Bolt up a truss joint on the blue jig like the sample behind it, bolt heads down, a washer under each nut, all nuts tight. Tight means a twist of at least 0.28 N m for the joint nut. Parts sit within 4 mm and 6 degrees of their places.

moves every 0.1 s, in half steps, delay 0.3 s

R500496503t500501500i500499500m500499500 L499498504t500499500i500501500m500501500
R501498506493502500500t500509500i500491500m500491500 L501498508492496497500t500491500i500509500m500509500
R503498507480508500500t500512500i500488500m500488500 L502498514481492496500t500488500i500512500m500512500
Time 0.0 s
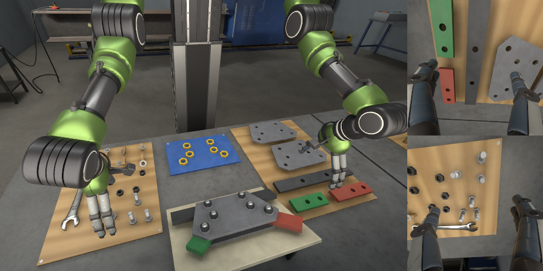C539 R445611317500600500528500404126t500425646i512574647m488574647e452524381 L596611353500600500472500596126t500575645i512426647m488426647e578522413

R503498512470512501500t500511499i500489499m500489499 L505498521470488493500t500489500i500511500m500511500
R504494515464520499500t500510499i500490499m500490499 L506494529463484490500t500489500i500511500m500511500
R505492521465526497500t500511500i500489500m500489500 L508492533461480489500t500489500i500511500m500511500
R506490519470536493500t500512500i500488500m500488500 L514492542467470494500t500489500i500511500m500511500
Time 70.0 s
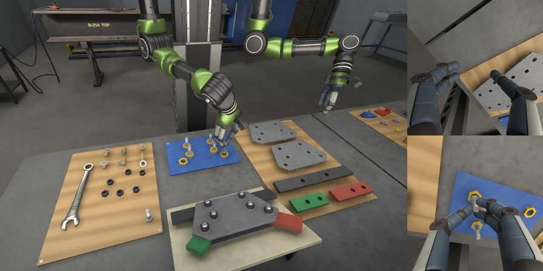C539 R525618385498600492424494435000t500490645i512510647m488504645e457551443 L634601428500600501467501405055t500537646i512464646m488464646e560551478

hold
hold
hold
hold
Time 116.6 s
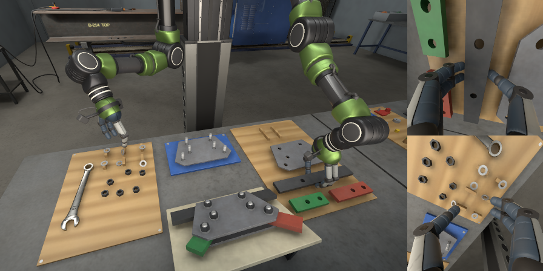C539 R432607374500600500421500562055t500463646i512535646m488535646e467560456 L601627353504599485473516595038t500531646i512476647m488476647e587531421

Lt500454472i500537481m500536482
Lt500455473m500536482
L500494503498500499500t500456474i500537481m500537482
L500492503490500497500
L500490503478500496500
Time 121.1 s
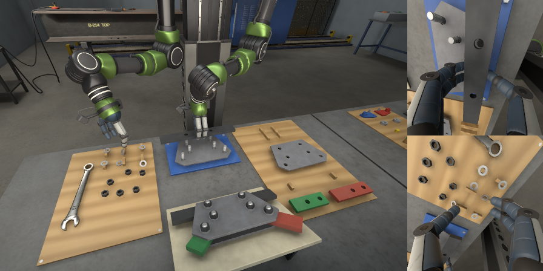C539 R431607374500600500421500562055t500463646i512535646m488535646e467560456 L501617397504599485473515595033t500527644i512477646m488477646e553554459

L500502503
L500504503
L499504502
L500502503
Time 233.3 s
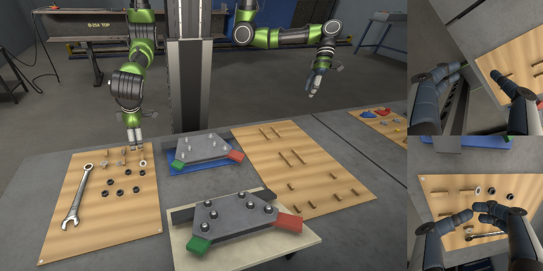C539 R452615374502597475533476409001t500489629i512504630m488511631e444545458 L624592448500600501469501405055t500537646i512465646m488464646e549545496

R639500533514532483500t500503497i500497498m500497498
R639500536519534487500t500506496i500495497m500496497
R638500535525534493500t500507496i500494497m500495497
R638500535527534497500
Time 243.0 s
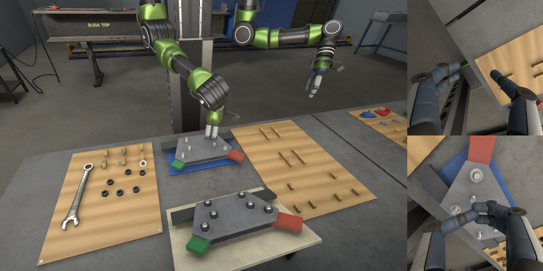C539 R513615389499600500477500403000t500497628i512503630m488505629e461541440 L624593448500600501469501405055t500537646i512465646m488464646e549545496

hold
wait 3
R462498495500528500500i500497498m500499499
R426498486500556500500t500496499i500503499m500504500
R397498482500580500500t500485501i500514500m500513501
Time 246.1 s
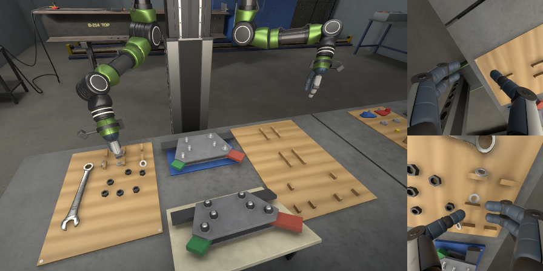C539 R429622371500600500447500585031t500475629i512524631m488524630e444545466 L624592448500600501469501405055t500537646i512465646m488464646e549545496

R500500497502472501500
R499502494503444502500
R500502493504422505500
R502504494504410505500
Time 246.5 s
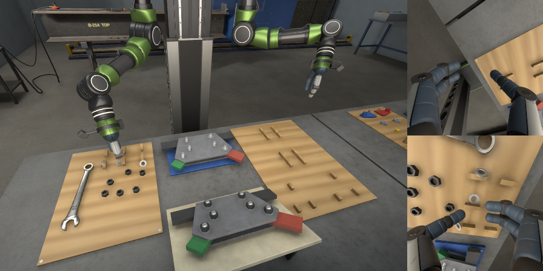C539 R429622371500600500446500584031t500475629i512524631m488524630e444545465 L624592448500600501469501405055t500537646i512465646m488464646e549545496

R502504494502406504500
R502504494502406504500
R502504494502406504500
R502502494502406504500
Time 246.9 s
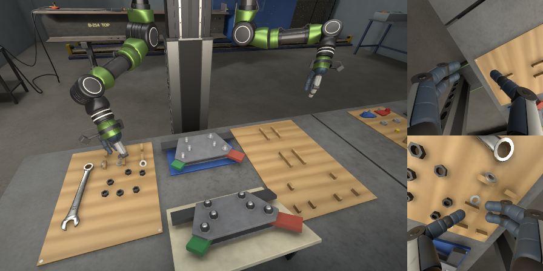C539 R429623370497600501421497561031t500475629i512524631m488524630e442545460 L624592448500600501469501405055t500537646i512465646m488464646e550545496

R502502494501406506500
R502502494501406506500
R502504494501406506500
R502504494501406506500
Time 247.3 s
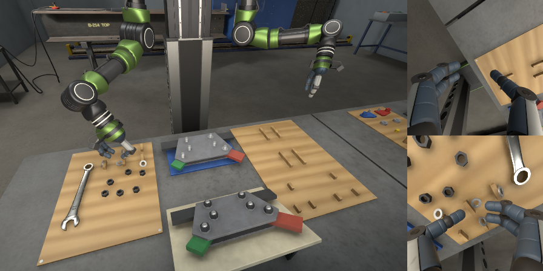C539 R430624368493600500401493508031t500475629i512524631m488524630e439544449 L624592448500600501469501405055t500537646i512465646m488464646e549545496

R502504494498406506500
R504504495496406505500
R502504494496406505500
R502504497496406505500
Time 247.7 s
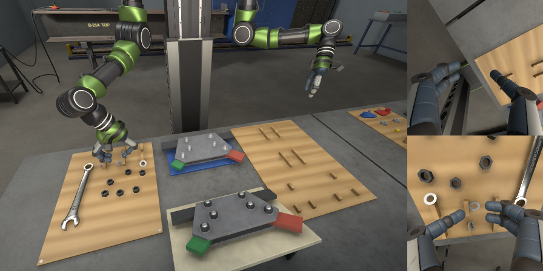C539 R430625367491599495410490457031t500475629i512524631m488524630e438543442 L624592448500600501469501405055t500537646i512465646m488464646e549545496

R501504496496406505500
R502502494495406504500
R500504493494406501500
R500506493494406501500
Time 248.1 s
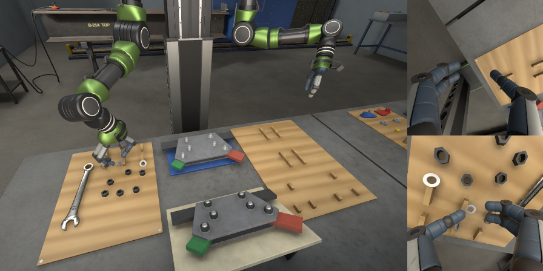C539 R430626366492599489438487423031t500475629i512524631m488524630e439542439 L624592448500600501469501405055t500537646i512465646m488464646e549545496

R499510494494406501500
R499514494494410501500
R501518498497430500500
R500522500497456500500
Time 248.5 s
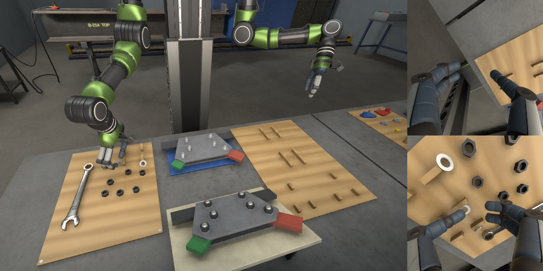C539 R430627364499598483491483402031t500475629i512524631m488524630e440542438 L624592448500600501469501405055t500537646i512465646m488464646e549545496

R500524500
R499524502
R499518502
hold
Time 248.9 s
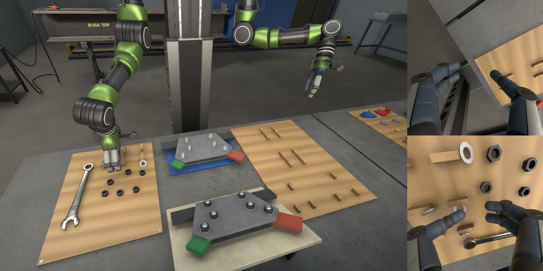C539 R430630363506598482526481405031t500475629i512524631m488524630e440541437 L624592448500600501469501405055t500537646i512465646m488464646e549545496

Rt500499501
Rt500498502
hold
Rt500497502
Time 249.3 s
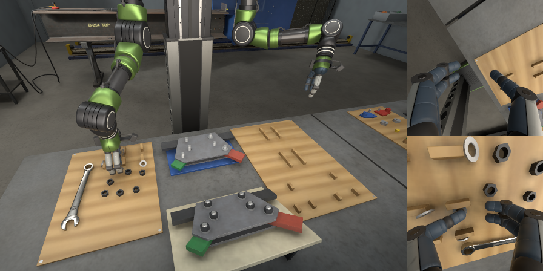C539 R430632364506598482528481406030t500477628i512524631m488524630e440541437 L624592448500600501469501405055t500537646i512465646m488464646e549545496

Rt500496503
R495502496
R490502493t500496503
R485504489t500496503
R482502487t500496503
R484496488
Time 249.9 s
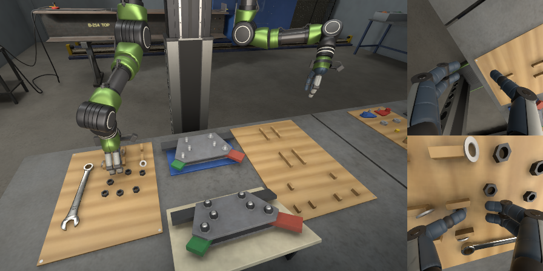C539 R430632363505598482528481406030t500477628i512524631m488524630e440541436 L624592448500600501469501405055t500537646i512465646m488464646e549545496

R487488491t500496503
R491480496500506500500
R494474498500514500500
R497476500500526500500t500501498
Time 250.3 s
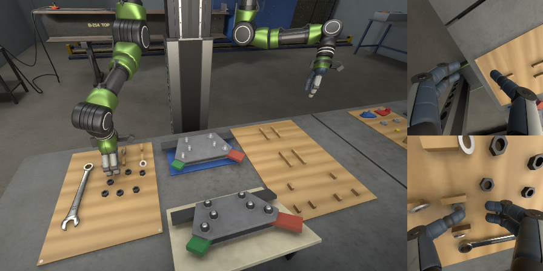C539 R428631361505598482528481406031t500475630i512524631m488524630e440540434 L624592448500600501469501405055t500537646i512465646m488464646e549545496

R499482504503538500500t500503498
R501488506503546500500
R499492504503550500500
R499494504503552500500
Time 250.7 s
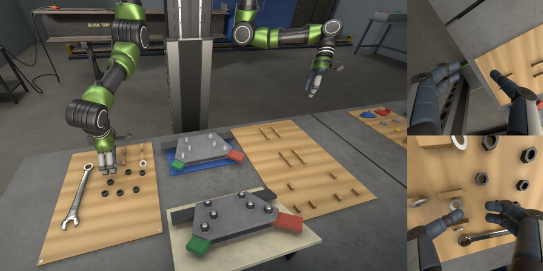C539 R427628361504598482522481404034t500472632i512524631m488524630e439541435 L624592448500600501469501405055t500537646i512465646m488464646e549545496

R498496506503552500500t500500499
R500496507504552498500
R500496507504552498500
R500496507504552498500
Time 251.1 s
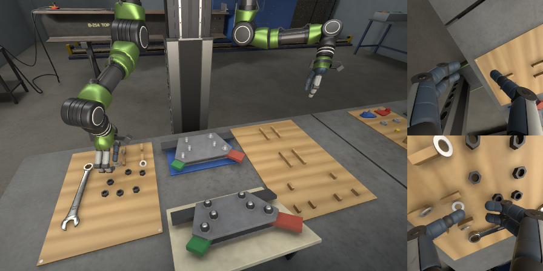C539 R427627361500598482497482402032t500475630i512524631m488524630e439540434 L624592448500600501469501405055t500537646i512465646m488464646e549545496

R498496506504552498500
R499496504503550500500
R498496503503550500500
R499498504502550497500
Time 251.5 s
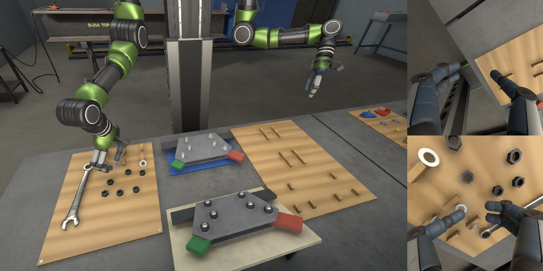C539 R427627362495599485469485406032t500475629i512524631m488524630e438540434 L624592448500600501469501405055t500537646i512465646m488464646e549545496

R499498504502552497500
R499496504502552497500
R499496504502552497500
R498496506502552497500
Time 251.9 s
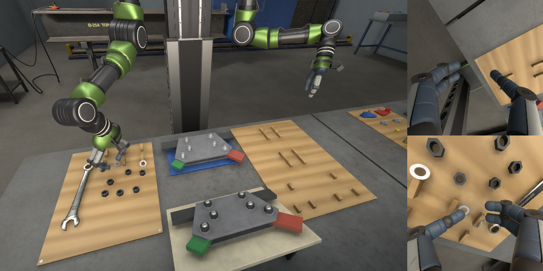C539 R427626362492599489444486418032t500475629i512524631m488524630e437540434 L624592448500600501469501405055t500537646i512465646m488464646e549545496

R498496506502552497500
R498496506502552497500
R499496504500552497500
R499496504500552497500
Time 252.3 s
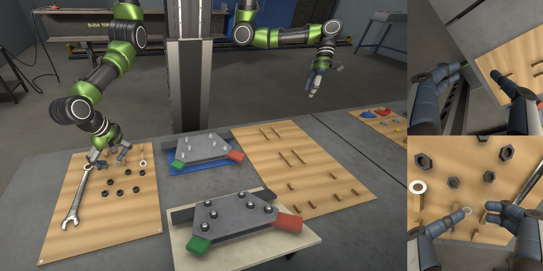C539 R427626363491599493423488437032t500475629i512524631m488524630e437541436 L624592448500600501469501405055t500537646i512465646m488464646e549545496

R499496504500552497500
R499496504501552496500
R498496506501552496500
R498496503500550497500
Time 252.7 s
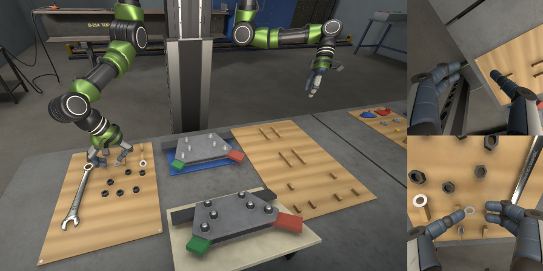C539 R426625363491600496407490465032t500475629i512524631m488524630e436542439 L624592448500600501469501405055t500537646i512465646m488464646e549545496

R498496506500550497500
R498496506500552497500
R498496506498552496500
R498496506498552496500
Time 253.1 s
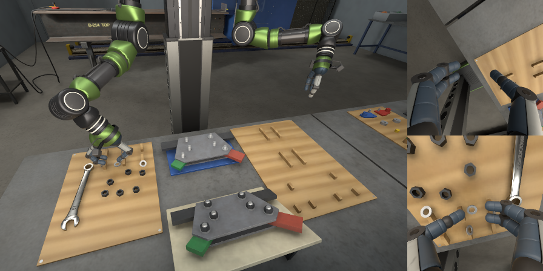C539 R426625364492600499401492489032t500475629i512524631m488524630e437542442 L624592448500600501469501405055t500537646i512465646m488464646e549545496

R498498506498552496500
R499496504498552496500
R498498506498552496500
R498496506498550496500
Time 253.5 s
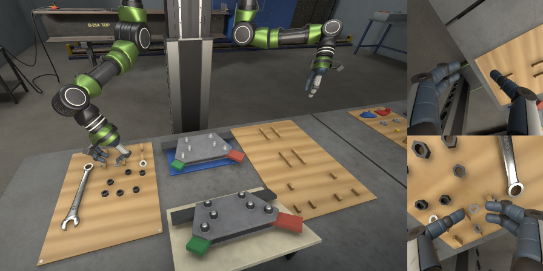C539 R426625365494600501402494517032t500475629i512524631m488524630e438543446 L624592448500600501469501405055t500537646i512465646m488464646e549545496

R498496506498550496500
R498496506497552498500
R498496506497552498500
R498496506497552498500
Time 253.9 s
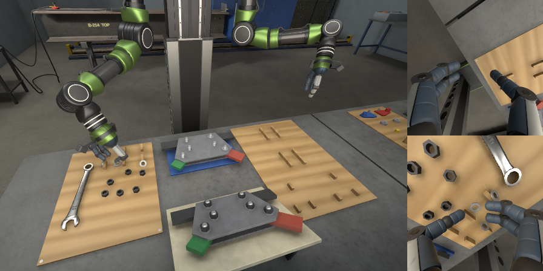C539 R426624365496600502411496544032t500475629i512524631m488524630e439544451 L624592448500600501469501405055t500537646i512465646m488464646e549545496

R498496506497552498500
R498496506497552498500
R498496506497552498500
R498496506496550499500
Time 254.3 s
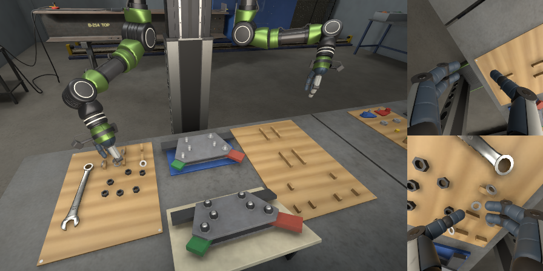C539 R426624366498600502427498568032t500475629i512524631m488524630e440545456 L624592448500600501469501405055t500537646i512465646m488464646e549545496

R499496504497548500500
R499496504497536500500
hold
hold
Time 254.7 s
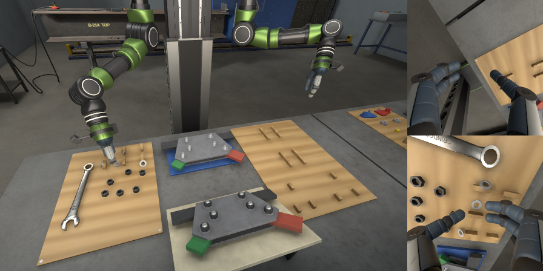C539 R425623367500600500452500588032t500475629i512524631m488524630e443545462 L624592448500600501469501405055t500537646i512465646m488464646e549545496

hold
hold
hold
R505516506501486498500
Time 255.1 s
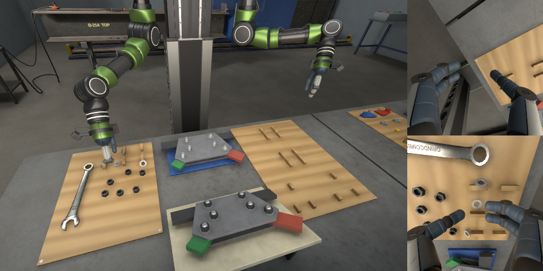C539 R425623367500600499463500593032t500475629i512524631m488524630e443545463 L624592448500600501469501405055t500537646i512465646m488464646e549545496

R509532509501474498500
R510546510501472498500
R507550507500478500500
R504548505500486500500
R502540504
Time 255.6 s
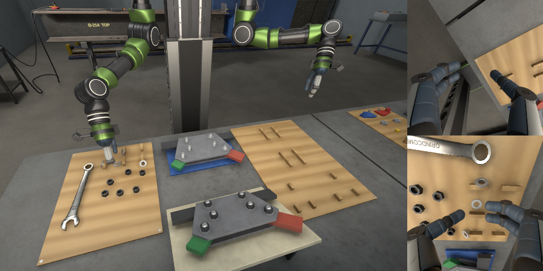C539 R426626368500600500456500590032t500475629i512524631m488524630e443545462 L624592448500600501469501405055t500537646i512465646m488464646e549545496

R500526503
hold
hold
Rt500499501
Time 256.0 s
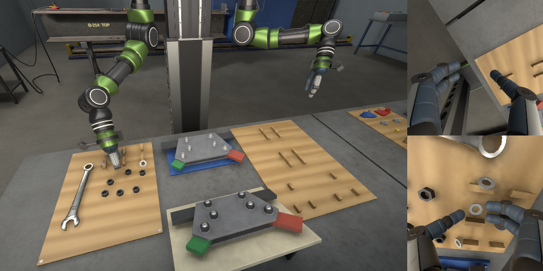C539 R427633368500600500449500586032t500475629i512524631m488524630e442545460 L624592448500600501469501405055t500537646i512465646m488464646e549545496

Rt500499502
hold
Rt500502502i500496500m500496500
R499506504t500504501i500495500m500495500
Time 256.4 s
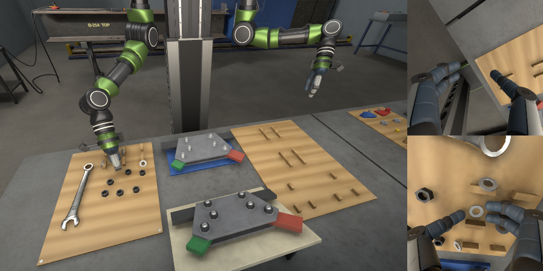C539 R427634368500600499449501586030t500476628i512524631m488524630e442545459 L624592448500600501469501405055t500537646i512465646m488464646e549545496

Ri500495500m500495500
Rt500504500i500495500m500495500
Rt500504501i500495500m500495500
Rt500504501i500495500m500495500
Rt500504501i500495500m500495500
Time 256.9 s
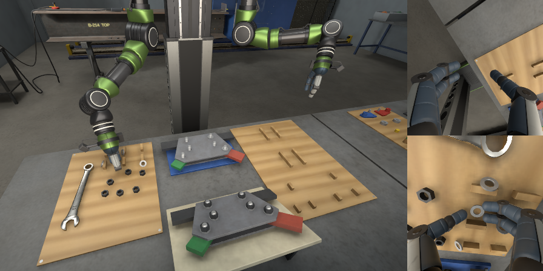C539 R427634367500600499449501586023t500479629i512519631m488519630e442545459 L624593448500600501469501405055t500537646i512465646m488464646e550545496

Rt500504501i500495500m500495500
Rt500504501i500495500m500495500
Rt500504501i500500499m500500499
Ri500500499m500500499
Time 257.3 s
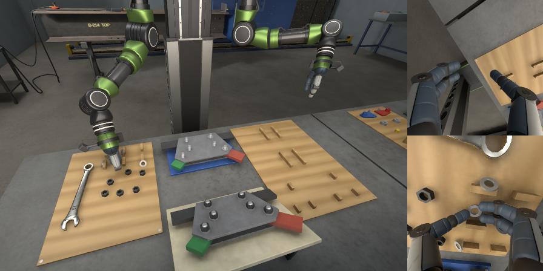C539 R427634368500600499449501586011t500484628i512513631m488513631e442545459 L624592448500600501469501405055t500537646i512465646m488464646e549545496

Rt500501500i500497499m500497499
R498506506t500503498i500494498m500494498
R498500506t500506496i500491496m500491496
R498492506t500507496
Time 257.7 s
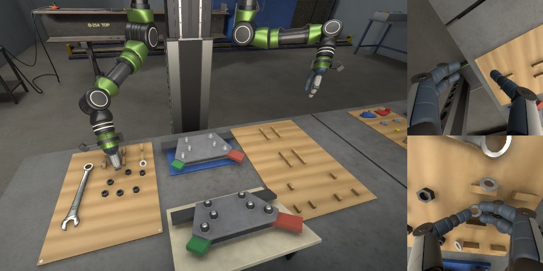C539 R427633367500600499449501586010t500486629i512514631m488514631e442545459 L624593448500600501469501405055t500537646i512465646m488464646e550545496

R499482504
R500476503
R500478503
hold
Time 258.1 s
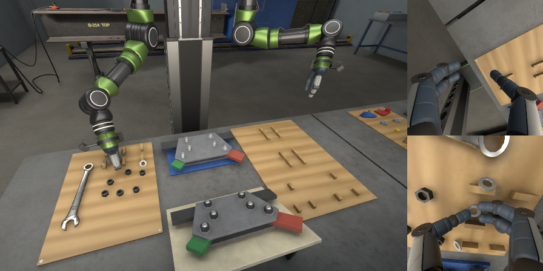C539 R427633368500600500449500586010t500485629i512512631m488512631e442545460 L624592448500600501469501405055t500537646i512465646m488464646e550546496

hold
hold
hold
R500462500
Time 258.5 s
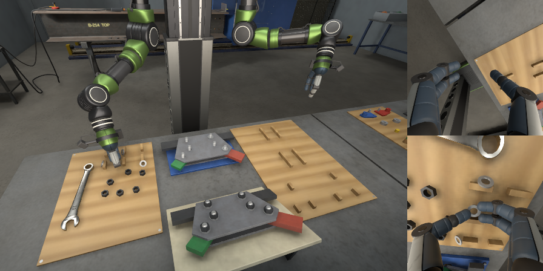C539 R427630368500600500449500586010t500485629i512512631m488512631e442545461 L624592448500600501469501405055t500537646i512465646m488464646e549545496

R506426502500498500500
R533410509500490500500
R565418519500478500500
R599444530500468500500
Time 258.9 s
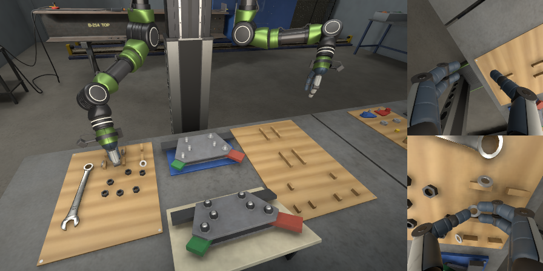C539 R427626368500600500448500586010t500485629i512512631m488512631e443545462 L624592448500600501469501405055t500537646i512465646m488464646e549545496

R621470533501460498500
R635488535501456498500
R640496534500456497500
R642500536500454497500
